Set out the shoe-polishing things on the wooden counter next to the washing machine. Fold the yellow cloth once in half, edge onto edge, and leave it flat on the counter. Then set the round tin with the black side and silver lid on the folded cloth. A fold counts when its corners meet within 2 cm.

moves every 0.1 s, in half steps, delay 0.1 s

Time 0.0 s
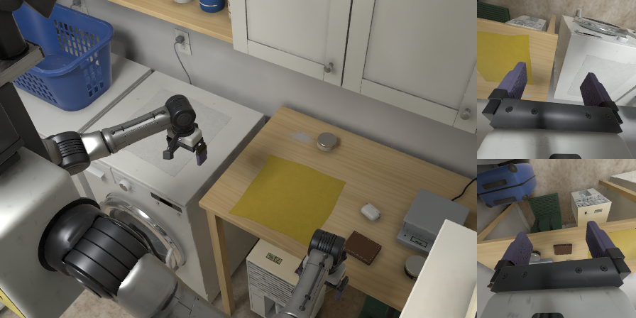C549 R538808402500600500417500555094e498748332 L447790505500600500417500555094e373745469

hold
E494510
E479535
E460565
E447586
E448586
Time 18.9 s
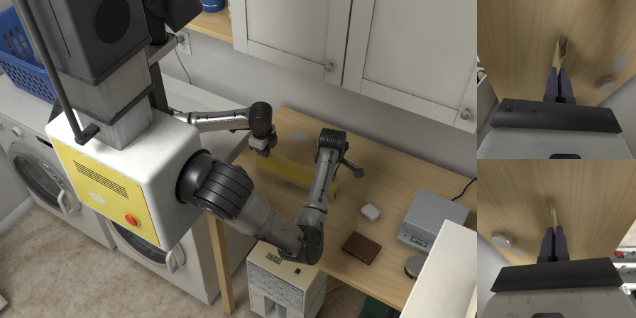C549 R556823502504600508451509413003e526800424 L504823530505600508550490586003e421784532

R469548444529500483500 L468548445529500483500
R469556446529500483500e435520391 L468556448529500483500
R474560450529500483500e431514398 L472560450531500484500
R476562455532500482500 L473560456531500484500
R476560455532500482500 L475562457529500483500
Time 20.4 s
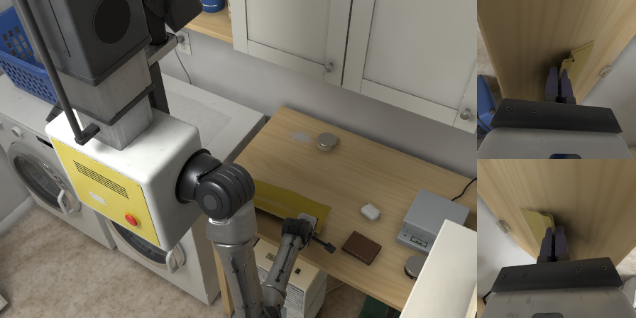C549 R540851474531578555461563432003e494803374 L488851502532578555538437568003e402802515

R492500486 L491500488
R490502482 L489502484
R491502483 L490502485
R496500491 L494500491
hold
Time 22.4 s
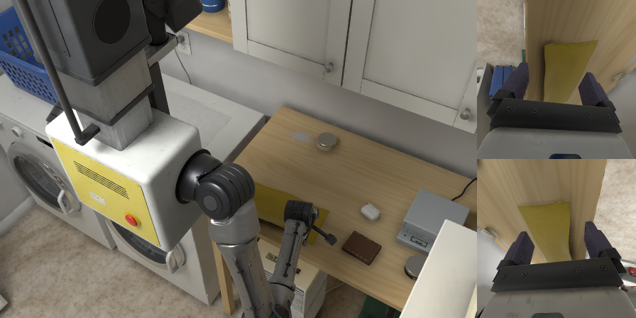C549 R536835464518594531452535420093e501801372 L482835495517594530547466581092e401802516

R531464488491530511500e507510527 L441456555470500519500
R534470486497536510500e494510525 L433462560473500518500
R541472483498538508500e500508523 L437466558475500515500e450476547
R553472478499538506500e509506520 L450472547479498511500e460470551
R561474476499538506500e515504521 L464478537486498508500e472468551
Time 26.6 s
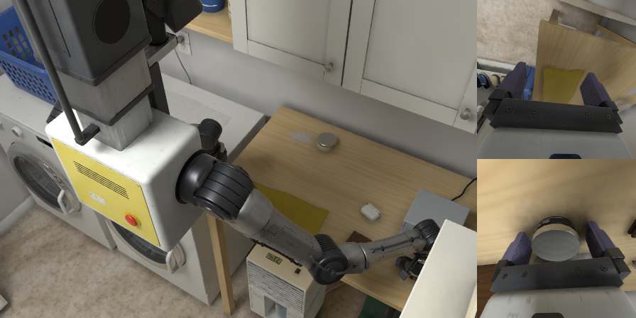C549 R616853435499600500417500555094e540792411 L463822513500600500550500587094e385791535

hold
R500500500500500500460
R500500500500500500460
R500500500500500500460
hold
R500500500500500500460
R500500500500500500460
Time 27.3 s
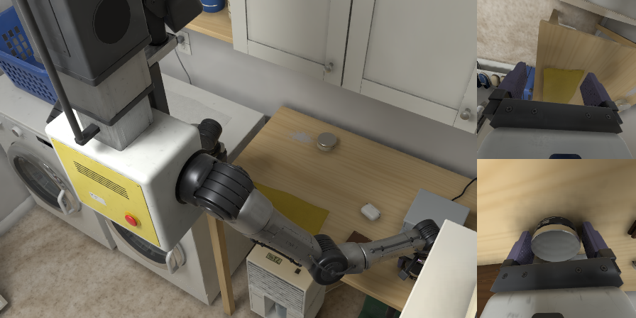C549 R616853435500600500417500555076e540792411 L463822513500600500550500587094e385791535

R500500500500500500490
R500500500500500500490
R500500500500500500490
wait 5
R499474502
R492448505
R472438516
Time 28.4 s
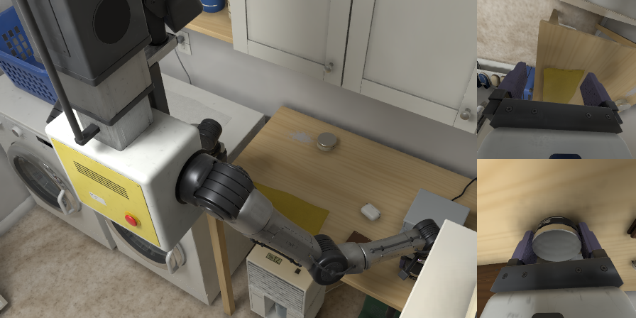C549 R616852435500600500417500555069e539792411 L463822513500600500550500587094e385791535

R448444532e454530498
R423466547
R409486555
R404498559
R404500559
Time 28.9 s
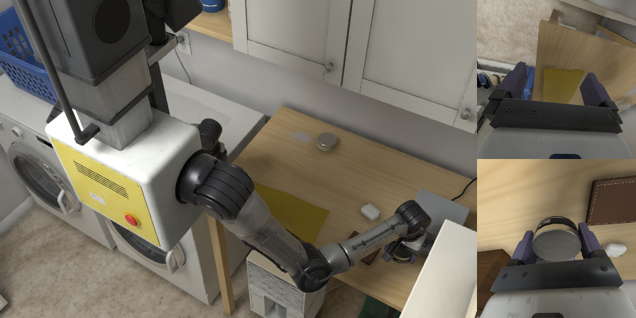C549 R602840444500600500417500555069e527800410 L463822513500600500550500587094e385791535

R404502559
R404502559
R404502559
R404500559
R405500557e431518526
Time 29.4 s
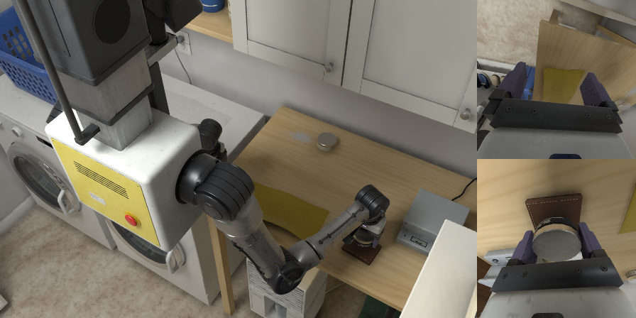C549 R579840457500600500417500555069e510807413 L463822513500600500550500587094e385791535

R405500557
R404500559
R405500557
R405500557
R405500557
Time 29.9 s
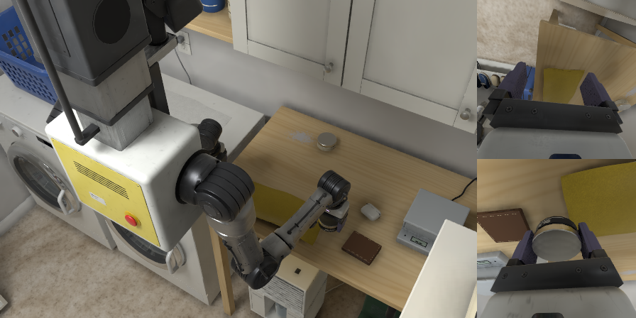C549 R552840473500600500417500555069e493811419 L463822513500600500550500587094e385791535

R407500558
R407502558
R406506555
R412514552
R431534540
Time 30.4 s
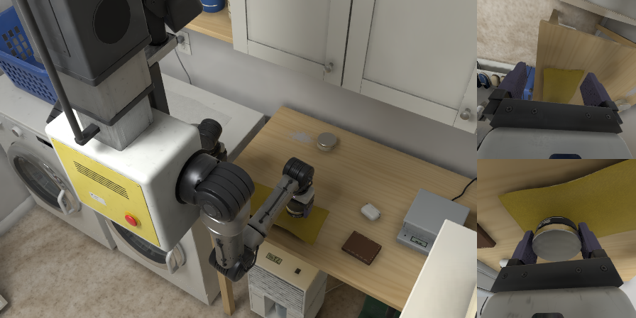C549 R527841488500600500417500555069e477811426 L463822513500600500550500587094e385791535

R455550529e479498499
R478552513e505502484
R493542503e515504483
R501524498
hold
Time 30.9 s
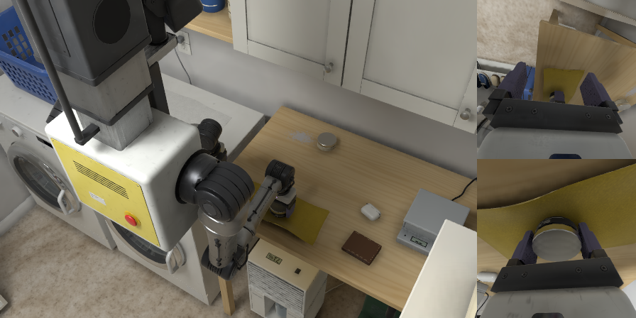C549 R516850495500600499417500555069e474810425 L463822513500600500550500587094e385791535

hold
hold
hold
hold
R500500500500500500525
hold
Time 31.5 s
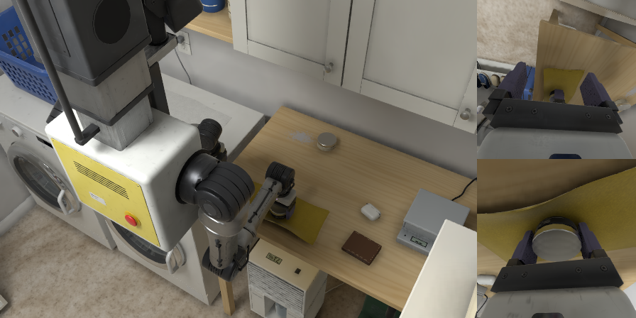C549 R516852494500600500417500555069e474811425 L463822513500600500550500587094e385791535

hold
hold
hold
hold
hold
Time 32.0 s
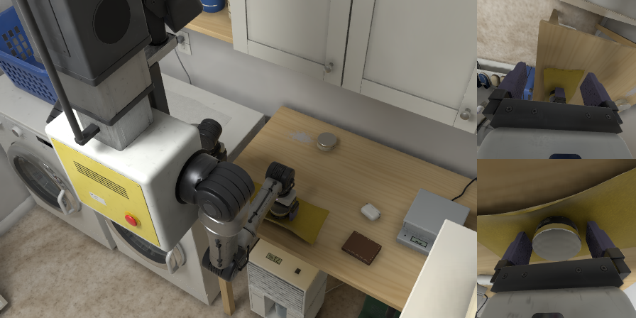C549 R516852494500600500417500555094e474811425 L463822513500600500550500587094e385791535

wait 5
R502500501e515502490
Re546506474
Re572506462
Re582502461
Re584498465
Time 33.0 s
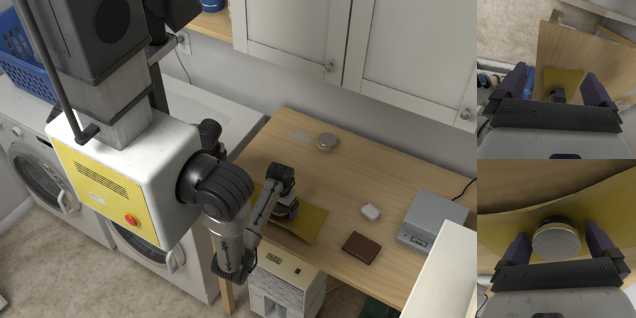C549 R516852495500600500417500555094e482811421 L463822513500600500550500587094e385791535

R499500502502500501500e586492470
Re587488476
Re586482482
Re585480486
Re585474491
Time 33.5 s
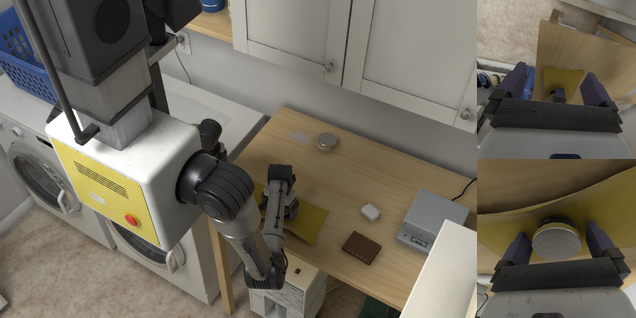C549 R516852495500600500417500555094e504809414 L463822513500600500550500587094e385791535

Re584470497
Re581466502
Re577464507
Re575460511
Re572456516
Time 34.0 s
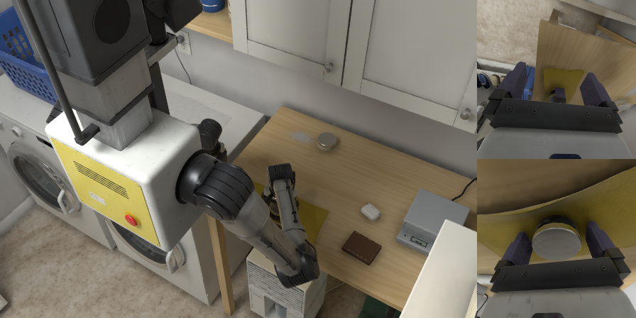C549 R516853495500600500417500556094e525801413 L463822513500600500550500587094e385791535

R500498500e568454520
R500484500e552462515
R500460500e534476506
R501438498e525480501
R502424497e532474501
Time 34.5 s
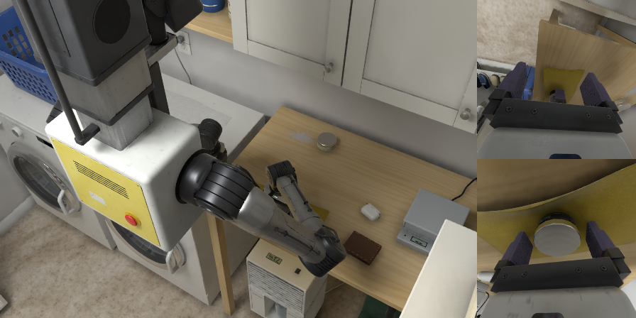C549 R517850494500600500417500556094e540792417 L463822513500600500550500587094e385791535

R511418486e537468492
R521422469e539466474
R532436451
R537452443
R536466445
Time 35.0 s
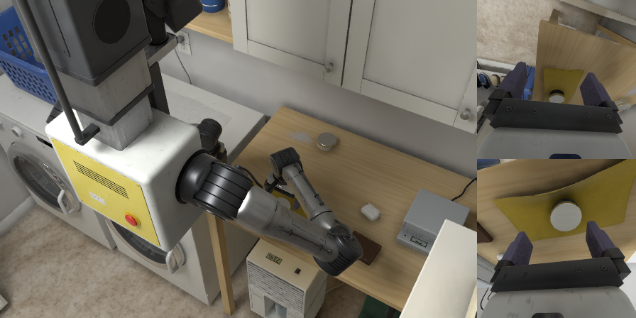C549 R520830488500600501417500555094e549784411 L463822513500600500550500587094e385791535

R531474453
R520484470
R508494486
hold
R500500500
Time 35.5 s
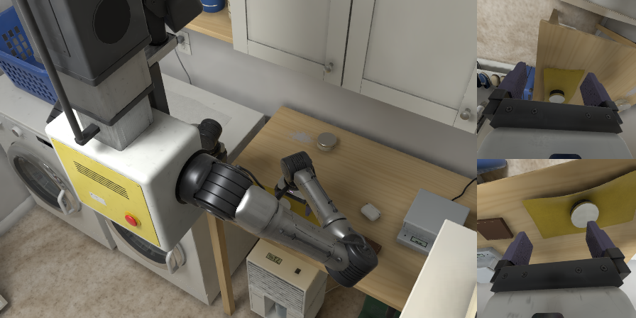C549 R527824478500600500417499555094e554777401 L463822513500600500550500587094e385791535

R500500500498500499466
R490512501
R474530501500500500500
R459546499
R451554496
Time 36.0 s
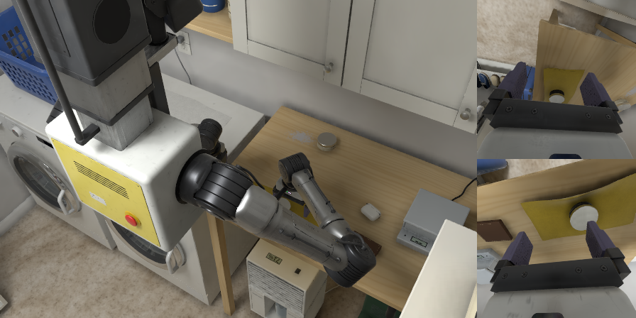C549 R526825479500600500417500555094e553779402 L463822513500600500550500587094e385791535

R450560498
R454566498
R466566498
R483564497
R492556493
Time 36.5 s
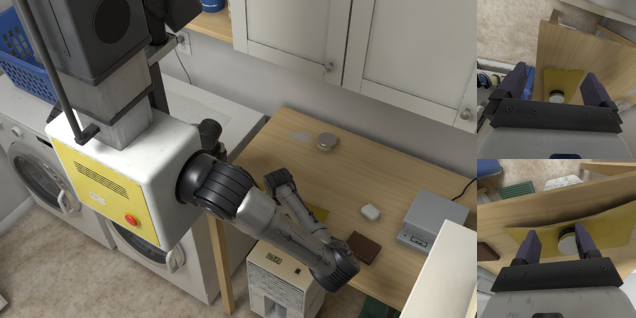C549 R513842478500600500417500556060e544787403 L463822513500600500550500587094e385791535

R493546489
R491534488
R491528488
R495518492
hold
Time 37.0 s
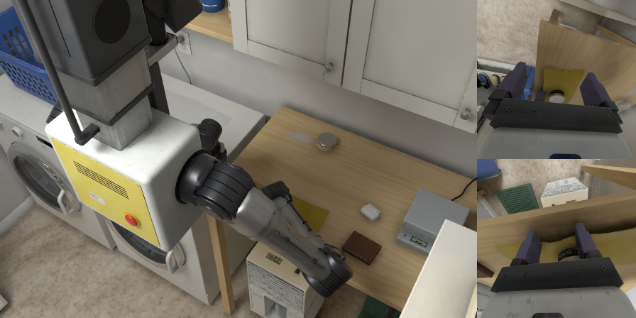C549 R511854475500600500417500555060e541790401 L463822513500600500550500587094e385791535

hold
R500496500
R500484500
R501468498
R503452499
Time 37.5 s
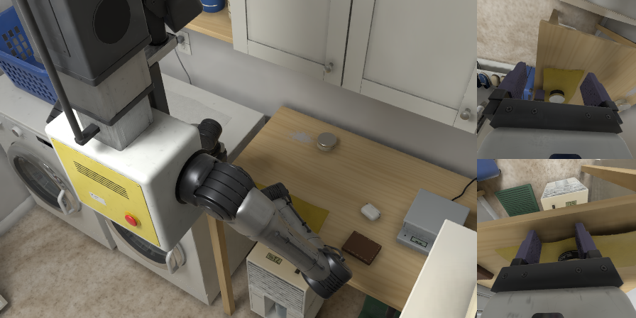C549 R511853475500600500417500555060e541790401 L463822513500600500550500587094e385791535

R506440494e525478497
R515430486
R529428475
R537438466
R539450463
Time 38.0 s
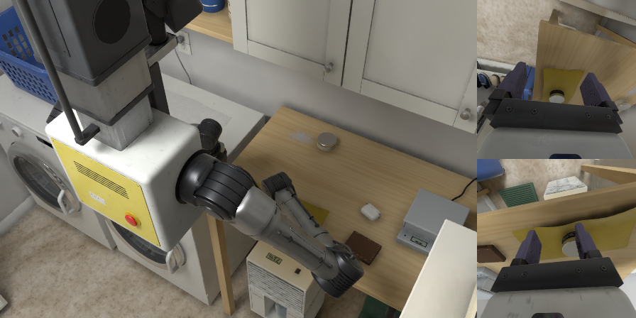C549 R513839473500600500417500555060e547784398 L463822513500600500550500587094e385791535

R535462465
R528474473
R517486484
R506494494
hold
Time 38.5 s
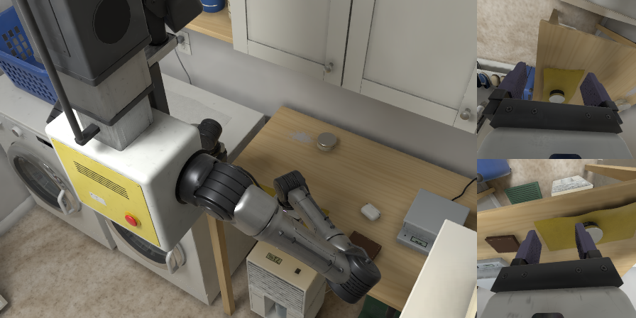C549 R522828465500600500417500555060e553775390 L463822513501600500550500587094e385791535

hold
hold
hold
hold
hold
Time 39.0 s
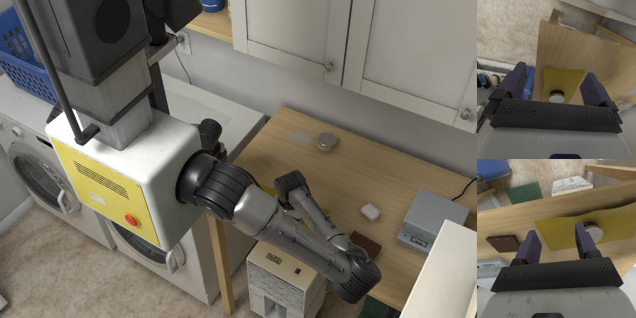C549 R522828465500600500417500555060e554775390 L463822513500600500550500587094e385791535

hold
hold
hold
hold
hold
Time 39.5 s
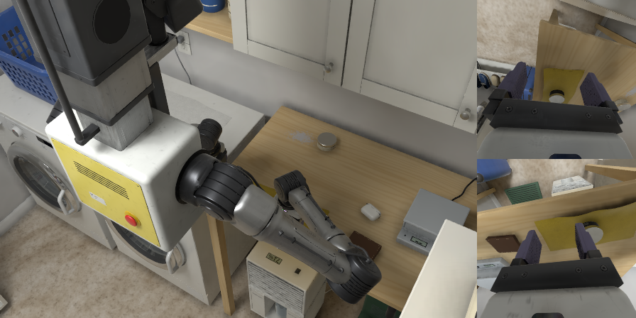C549 R522828465500600500417500555060e554775390 L463822513500600500550500587094e385791535

done
